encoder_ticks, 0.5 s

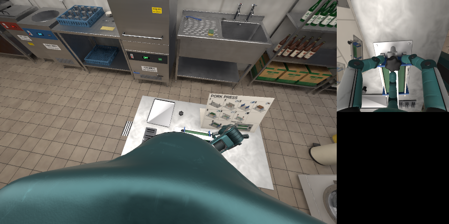R joints 50 7 110 11 -78 165, 349 -287 142, 0 0 -100, -83 55 0, 46, tips 0 -31 152, 28 16 152, -27 16 152. Torso joints 838. Base. Camera 94 11 865, 47 8 -88, 17 -99 0
2614,2125,3296,2169,1162,3929,46,0,-31,152,28,16,152,-27,16,152,838,0,0,2048

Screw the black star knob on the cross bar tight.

2678,2169,3234,2414,1024,3542,49,0,-32,153,29,17,153,-27,15,152,838,0,0,2048
